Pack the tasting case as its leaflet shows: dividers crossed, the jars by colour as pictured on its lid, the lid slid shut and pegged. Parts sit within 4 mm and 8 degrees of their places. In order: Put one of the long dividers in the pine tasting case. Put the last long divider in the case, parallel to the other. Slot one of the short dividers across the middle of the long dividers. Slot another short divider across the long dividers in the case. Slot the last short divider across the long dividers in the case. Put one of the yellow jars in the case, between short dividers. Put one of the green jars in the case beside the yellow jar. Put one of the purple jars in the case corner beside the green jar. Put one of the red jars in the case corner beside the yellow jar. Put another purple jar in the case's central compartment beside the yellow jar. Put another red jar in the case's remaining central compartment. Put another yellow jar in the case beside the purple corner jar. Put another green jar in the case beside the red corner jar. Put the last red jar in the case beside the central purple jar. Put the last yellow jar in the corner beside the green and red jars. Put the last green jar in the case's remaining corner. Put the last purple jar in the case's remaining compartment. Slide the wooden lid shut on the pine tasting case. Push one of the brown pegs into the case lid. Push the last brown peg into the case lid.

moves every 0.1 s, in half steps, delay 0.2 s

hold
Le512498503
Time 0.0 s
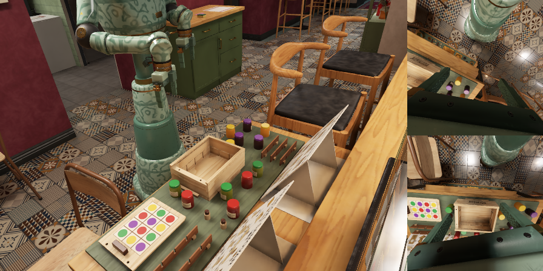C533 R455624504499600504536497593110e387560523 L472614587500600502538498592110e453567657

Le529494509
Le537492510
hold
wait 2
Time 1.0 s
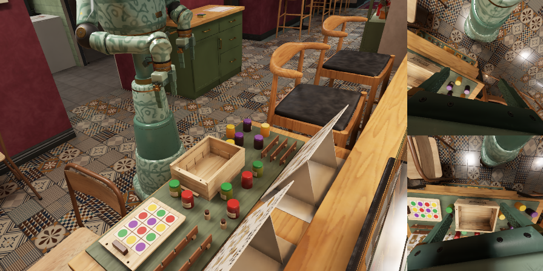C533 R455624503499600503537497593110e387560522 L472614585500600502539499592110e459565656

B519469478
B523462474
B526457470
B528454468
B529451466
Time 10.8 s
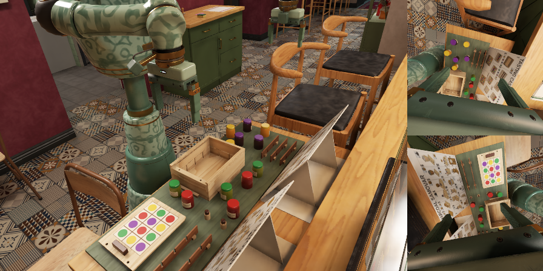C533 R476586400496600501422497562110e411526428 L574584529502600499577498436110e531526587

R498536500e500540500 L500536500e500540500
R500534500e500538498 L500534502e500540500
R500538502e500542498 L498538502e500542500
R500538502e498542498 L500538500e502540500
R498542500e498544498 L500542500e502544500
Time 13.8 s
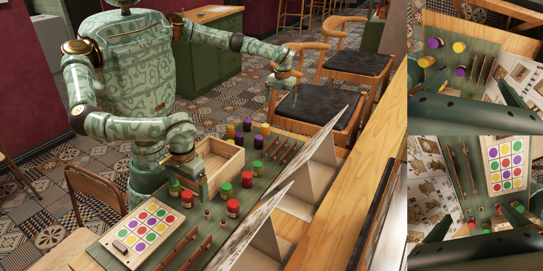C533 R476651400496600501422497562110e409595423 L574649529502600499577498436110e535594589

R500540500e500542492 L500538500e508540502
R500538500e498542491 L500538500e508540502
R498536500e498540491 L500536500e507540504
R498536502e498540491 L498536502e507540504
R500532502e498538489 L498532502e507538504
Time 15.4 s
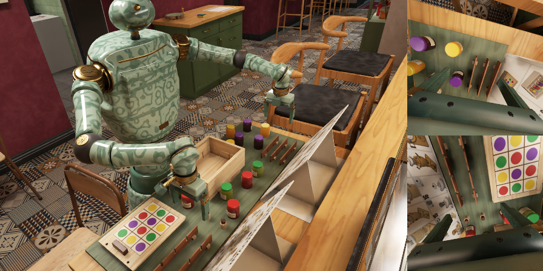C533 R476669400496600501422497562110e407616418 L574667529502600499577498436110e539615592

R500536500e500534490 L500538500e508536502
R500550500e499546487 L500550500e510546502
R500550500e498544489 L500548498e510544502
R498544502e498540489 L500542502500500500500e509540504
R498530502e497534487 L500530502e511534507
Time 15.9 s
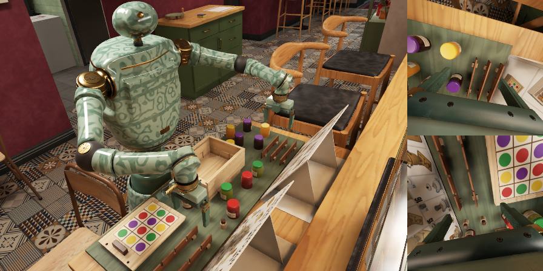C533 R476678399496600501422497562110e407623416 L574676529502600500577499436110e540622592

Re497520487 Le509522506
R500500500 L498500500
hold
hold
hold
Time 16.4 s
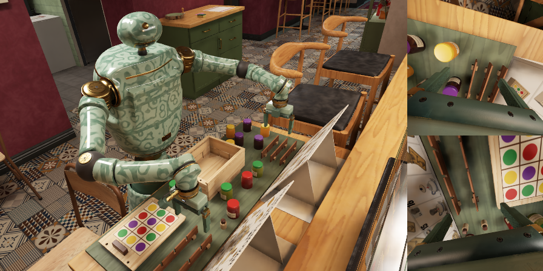C533 R476682400496600501422497562110e406629413 L574681529502600499577498436110e543629593

R500522500500500500460 L500522500500500500460
R500538502500500500460 L500540500500500500460
R500538502500500500460 L500540500500500500460
R500528502500500500460 L500528500500500500460
R500516500500500500465 L500514500
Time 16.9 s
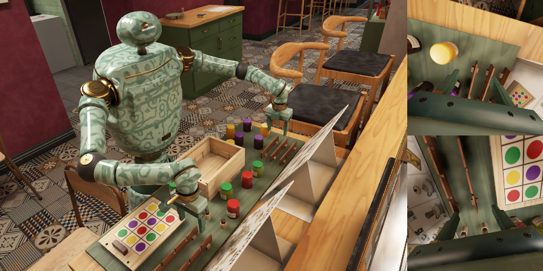C533 R476687400496600501422497562069e406631414 L574686529501600500577499436065e542631593

R500504500 L500504502
hold
hold
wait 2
R498512502
R498524502
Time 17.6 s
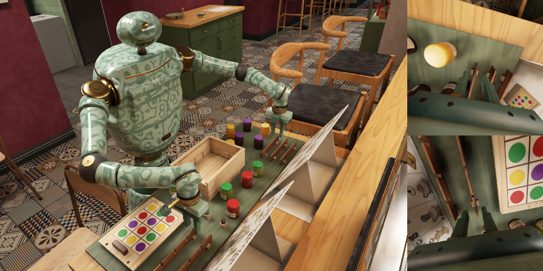C533 R476690400496600501422497562030e407633415 L574689529501600500577499436030e541632592

R498530502
R500528502
R500522502
R500514502
R500506500
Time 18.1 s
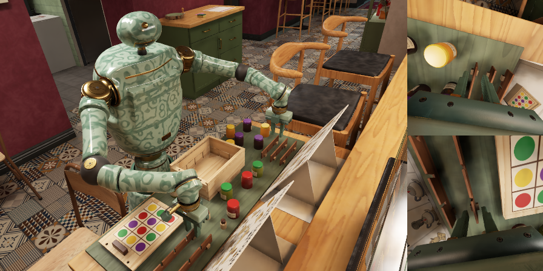C533 R476697400496600501422496562030e407636416 L574689529501600500577499436030e541632593

hold
hold
R498498502500500500470
hold
R500500500
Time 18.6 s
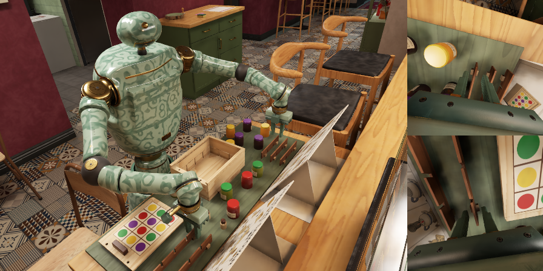C533 R476698400496600501422497562027e407637416 L574689529501600500577499436030e541632593

hold
hold
hold
R500470502
R501440506
R507420522
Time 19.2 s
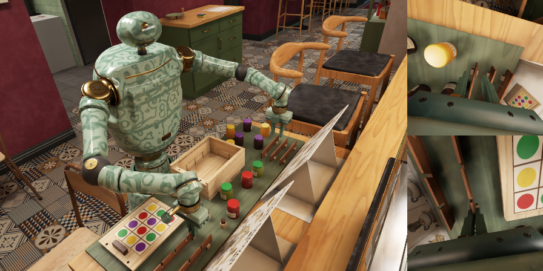C533 R476698400496600501422496562004e407637416 L574689529501600500577499436030e541632592

R515418544
R522428566
R529442582
R534454594
R536466596
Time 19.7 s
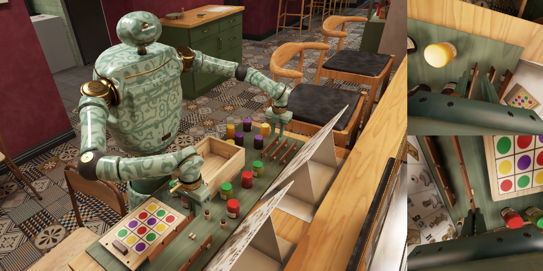C533 R479680408497600500422497562004e408629414 L574689529501600500577499436030e541632592

R535474598
R536478603
R536482603
R536484603
R535486600
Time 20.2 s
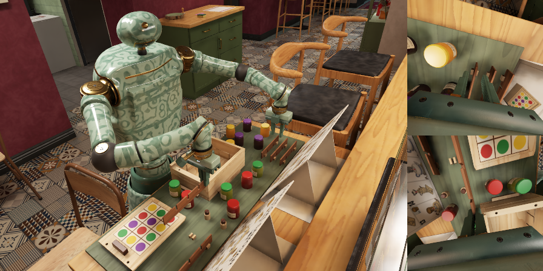C533 R489671434496600500422497562004e421623416 L574689529501600500577499436030e541632592

R534488602
R536492603
R536496603e567498550
R536498603e565502556
R535502600e562502561
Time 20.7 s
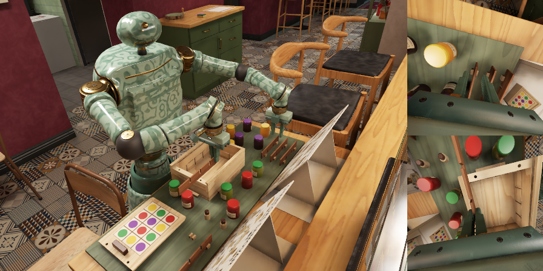C533 R500668464496600500422496562004e442619428 L574689529501600500577499436030e541632592

R534504594
R532508587
R524514567
R515516544500500498500
R507514522
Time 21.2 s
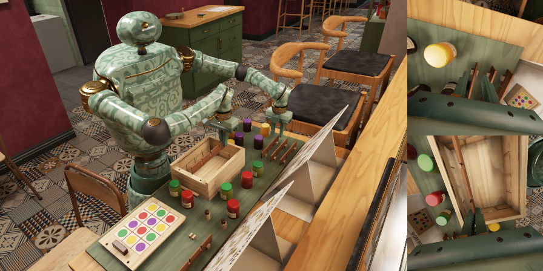C533 R509669487496600501422496562004e455619441 L574689529501600500577499436030e541632592

R500512508
R498508500
R498504498
hold
hold
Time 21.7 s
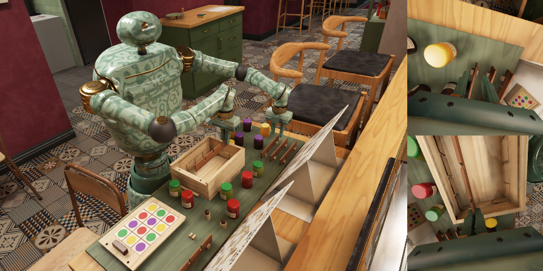C533 R511673493496600501422497562004e457622446 L574689529501600500577499436030e541632592

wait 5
R498506500
R500516502
R501516504
R505512507
R503512505
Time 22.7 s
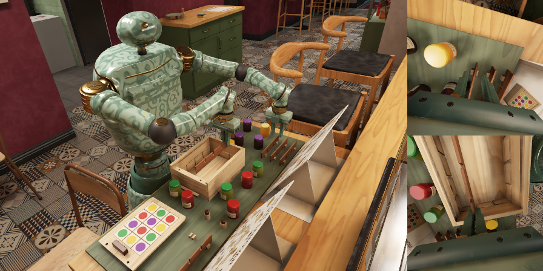C533 R511675493496600501422497562004e457623446 L574689529501600500577499436030e541632592

R502520502
R500538502500502498500
R498550502
R498540500500502498500
R500522500
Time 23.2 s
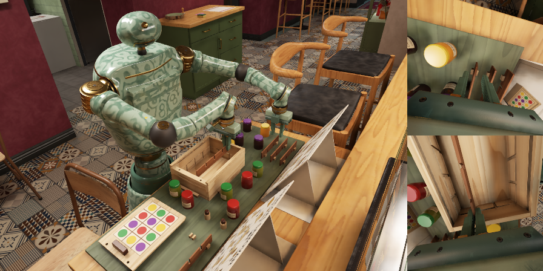C533 R511682494497600501422497563004e457627448 L574689529501600500577499436030e541632592

R500508500500498498500
R500502500500496500500
R500502500502496500500e496512501
R500502500500496500500
R500500500500500498500
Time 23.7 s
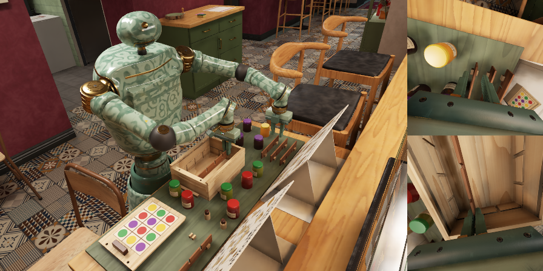C533 R512687494497600501421497562004e456632448 L574689529501600500577499436030e541632592

R498500500
R498502502502502498500
R498506502
R500514500
R500522498
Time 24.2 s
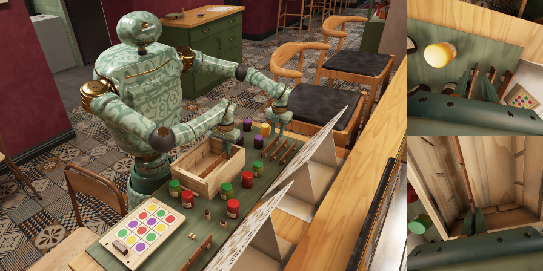C533 R511688494498600502422497562004e455633448 L574689529501600500577499436030e541632592

R500520500
R498512502498500500500
R498506502
R498504502
R498508500
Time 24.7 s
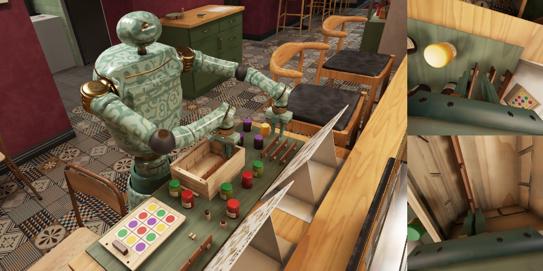C533 R511692494498600501422497562004e455635449 L574689529501600500577499436030e541632592

R500514500
R500516500500500502500
R500514500
R498508500
hold
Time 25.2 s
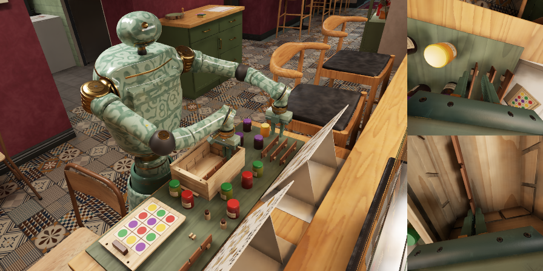C533 R512695493497600501422497562004e454637450 L574689529501600500577499436030e541632592

hold
hold
R500500502500500500516
hold
R500498500
R500498500
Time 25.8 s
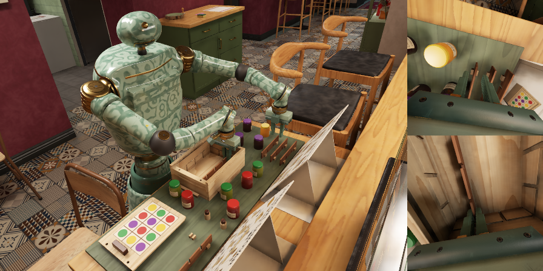C533 R511696494497600501422497562019e454637450 L574689529501600500577499436030e541632592

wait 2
R500496502
R500494500
R500478500500500498510
R498450500
R497426495
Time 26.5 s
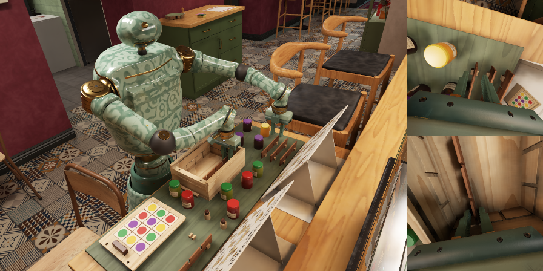C533 R512695493497600501422497562020e455637450 L574689529501600500577499436030e541632592

R496416483
R491422459
R483440429
R478462405500500502500
R476480396e452494442
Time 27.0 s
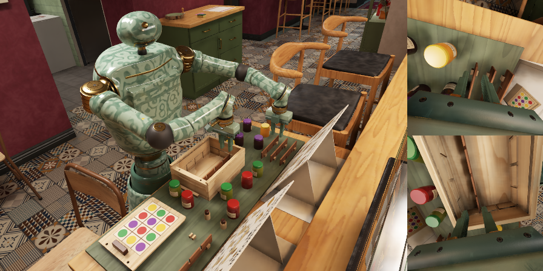C533 R510675485498600501422498562030e453624441 L574689529501600499577499436030e541632592

R477490394
R476500396
R476504396
R474510396
R474512396
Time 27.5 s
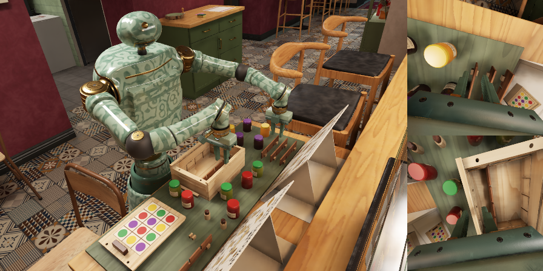C533 R504673460497600501422497562030e442623429 L574689529501600500577499436030e541632593

R477514394
R477516394
R476520396
R478520399e470518489
R476522398
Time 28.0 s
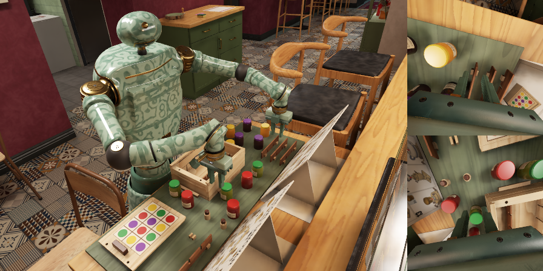C533 R498677432497600501422497562030e428626420 L574689529501600500577499436030e541632593

R476524398
R478526399
R478528405498500502500
R481528414
R485528431
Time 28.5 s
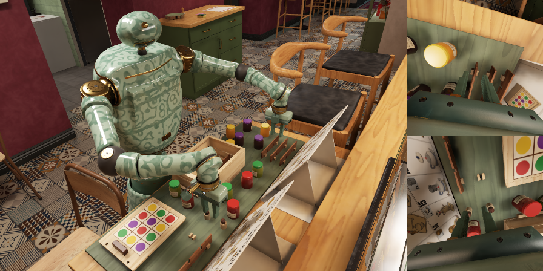C533 R491684404497600502422496562030e421629418 L574689529501600500577499436030e541632593

R488526452
R494518474
R498508489
hold
hold
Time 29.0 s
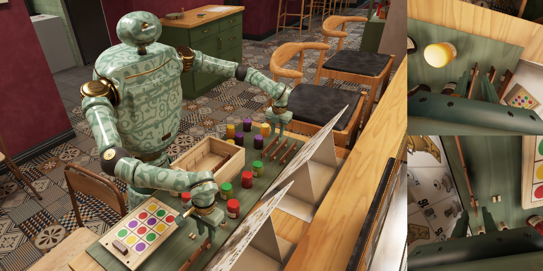C533 R488690390496600501422496562030e423631419 L574689529501600500577499436030e541632593

hold
hold
R500510502
R500524502
R500530502
R500528502
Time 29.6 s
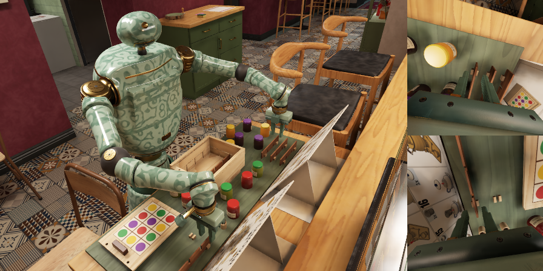C533 R488691390496600501422497562030e423632419 L574689529501600500577499436030e541632592

R500520502
R500514500
R498506500
hold
hold
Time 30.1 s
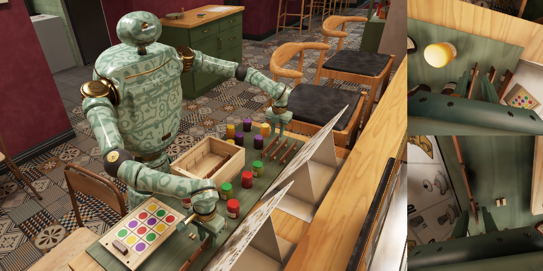C533 R488698391496600501422496562030e424634421 L574689529501600500577499436030e541632592

R500498500500500500470
hold
hold
hold
hold
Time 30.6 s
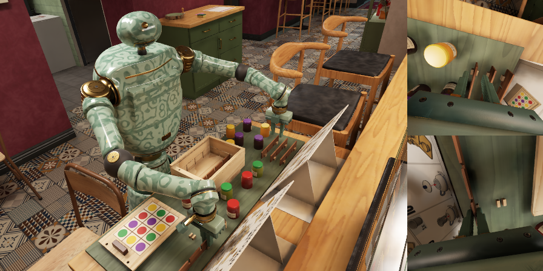C533 R488698391496600501422496562004e424634421 L574689529501600500577499436030e541632592

hold
R500470502
R501442506
R503430525
R505432550500500500500
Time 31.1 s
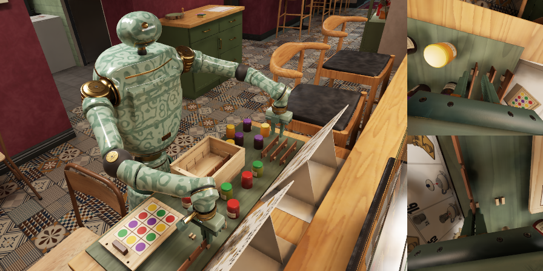C533 R488694391496600501422497562004e423634421 L574689529501600500577499436030e541632592

R506442575
R506452594
R508460602
R510464603
R509470605
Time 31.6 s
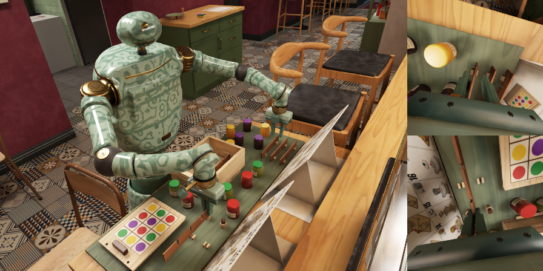C533 R490678411497600500422498562004e419628417 L574689529501600500577499436030e541632592

R507474606
R508478608
R510480609
R510484611
R507486612
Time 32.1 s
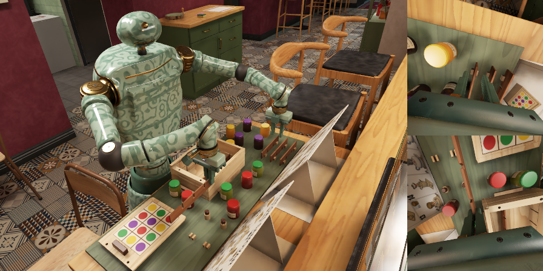C533 R493672436497600500422497562004e423625418 L574689529501600500577499436030e541632592

R508486610
R509488607
R511490607
R511490607
R510494609
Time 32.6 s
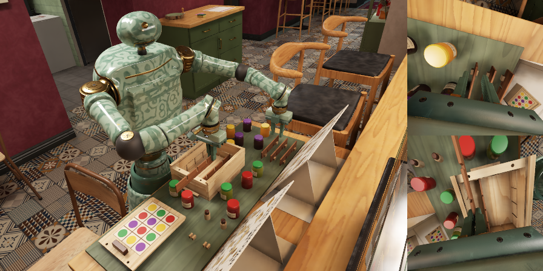C533 R496669465496600500422497562004e436620424 L574689529501600500577499436030e541632592

R510498609e559496556
R510502603e553504557
R508506592
R505512569
R504518548
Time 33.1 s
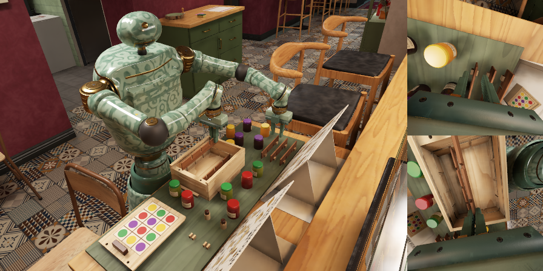C533 R499668493496600500422497562004e452617437 L574689529501600500577499436030e541632592

R501518523
R500514508
R500508500
R498506500
hold
